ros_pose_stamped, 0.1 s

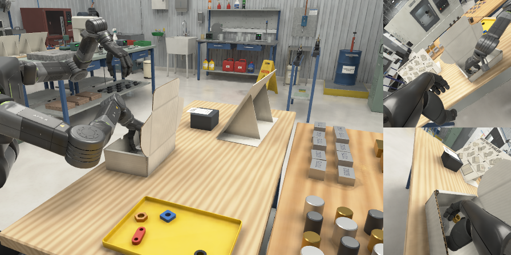R 502 -31 20, 0 0 -100, 98 22 0, 43, tips 16 18 125, 24 76 126, 6 75 125, -10 41 60, -22 40 55. L 451 186 282, 0 0 -100, -75 66 0, 50, tips 14 -14 124, 21 -79 125, 4 -79 125, -12 -80 121, -27 -82 109. Base. Camera 347 -1157 538, 29 89 -36, 95 -31 1
right_pose: {position: {x: 0.5025, y: -0.0313, z: 0.0204}, orientation: {x: -0.626, y: -0.780, z: 0.001, w: 0.002}}
right_gripper: {position: 0.0429}
right_thumb: {thumb_x: 0.0156, thumb_y: 0.0177, thumb_z: 0.1248}
right_index: {index_x: 0.0241, index_y: 0.0761, index_z: 0.1260}
right_middle: {middle_x: 0.0057, middle_y: 0.0751, middle_z: 0.1254}
right_ring: {ring_x: -0.0099, ring_y: 0.0412, ring_z: 0.0603}
right_little: {little_x: -0.0218, little_y: 0.0399, little_z: 0.0548}
left_pose: {position: {x: 0.4509, y: 0.1860, z: 0.2820}, orientation: {x: -0.411, y: 0.912, z: -0.001, w: 0.001}}
left_gripper: {position: 0.0500}
left_thumb: {thumb_x: 0.0144, thumb_y: -0.0140, thumb_z: 0.1244}
left_index: {index_x: 0.0211, index_y: -0.0791, index_z: 0.1251}
left_middle: {middle_x: 0.0041, middle_y: -0.0789, middle_z: 0.1250}
left_ring: {ring_x: -0.0123, ring_y: -0.0799, ring_z: 0.1211}
left_little: {little_x: -0.0273, little_y: -0.0818, little_z: 0.1091}
base: {forward: 0.0000, left: 0.0000, turn_left: 0.000}

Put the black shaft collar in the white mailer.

right_pose: {position: {x: 0.5027, y: -0.0318, z: 0.0383}, orientation: {x: -0.626, y: -0.780, z: 0.001, w: 0.002}}
right_gripper: {position: 0.0422}
right_thumb: {thumb_x: 0.0156, thumb_y: 0.0174, thumb_z: 0.1248}
right_index: {index_x: 0.0233, index_y: 0.0752, index_z: 0.1260}
right_middle: {middle_x: 0.0067, middle_y: 0.0751, middle_z: 0.1254}
right_ring: {ring_x: -0.0099, ring_y: 0.0408, ring_z: 0.0638}
right_little: {little_x: -0.0210, little_y: 0.0394, little_z: 0.0577}
left_pose: {position: {x: 0.4508, y: 0.1859, z: 0.2820}, orientation: {x: -0.411, y: 0.912, z: 0.000, w: 0.001}}
left_gripper: {position: 0.0502}
left_thumb: {thumb_x: 0.0145, thumb_y: -0.0138, thumb_z: 0.1244}
left_index: {index_x: 0.0211, index_y: -0.0793, index_z: 0.1251}
left_middle: {middle_x: 0.0041, middle_y: -0.0790, middle_z: 0.1249}
left_ring: {ring_x: -0.0123, ring_y: -0.0801, ring_z: 0.1211}
left_little: {little_x: -0.0273, little_y: -0.0820, little_z: 0.1091}
base: {forward: 0.0000, left: 0.0002, turn_left: 0.000}
